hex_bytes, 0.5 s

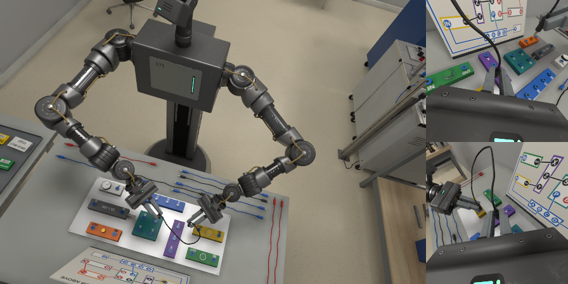R -57 977 293, 65 49 -58, -67 1 -74, 12. L 78 1050 285, -72 50 -48, -56 -1 83, 11. Base. Camera 1986, 13 83 54, 99 -16 0

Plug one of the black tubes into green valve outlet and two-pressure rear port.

74D91AD3F4CD8129FAFFC84944B96D86B7FC7CEFFF800800800
